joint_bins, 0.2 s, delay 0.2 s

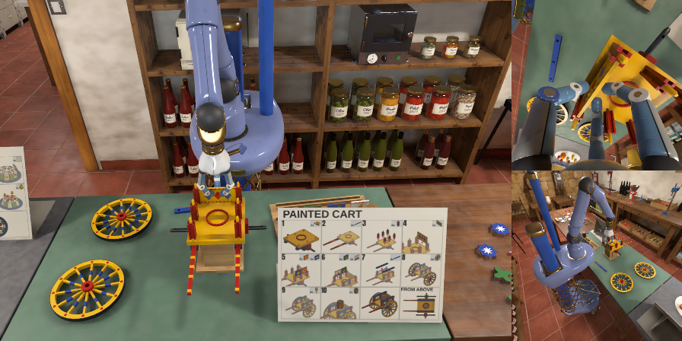R joints 19 15 19 130 -9 39 7, 386 -16 199, -5 -2 -100, 100 0 -5, 21, tips 0 -22 146, 14 9 146, -15 9 146. Torso joints 595. Base. Camera 1284 90 937, -80 1 -60, 3 100 -2

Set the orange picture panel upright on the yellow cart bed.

128 113 132 132 136 138 125 46 128 128 128 128 128 128 128 128 128 128 128 128 128
